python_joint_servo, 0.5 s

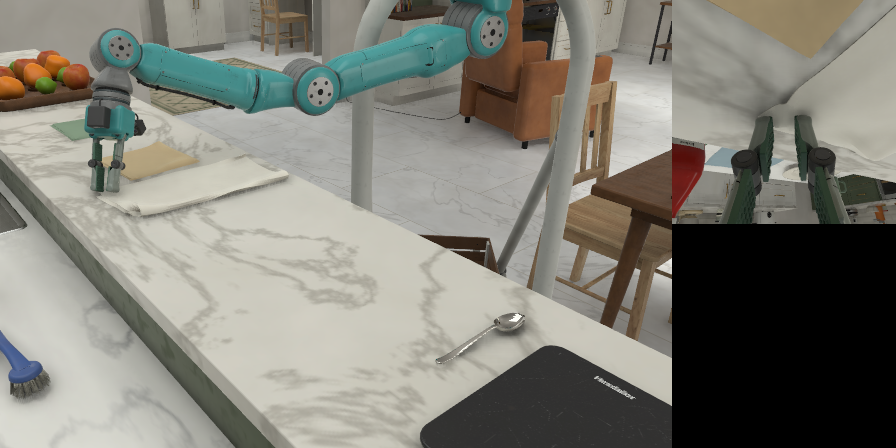R joints 56 73 38 24 -93 -46, 880 -680 1070, 49 0 -87, 7 100 4, 17. Camera 1837 -177 1479, -89 -9 -44, -10 100 0
arm.servo_j([0.971, 1.281, 0.657, 0.414, -1.622, -0.803])
arm.gripper.move(0.017)

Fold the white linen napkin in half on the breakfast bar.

arm.servo_j([0.967, 1.260, 0.695, 0.413, -1.637, -0.793])
arm.gripper.move(0.008)
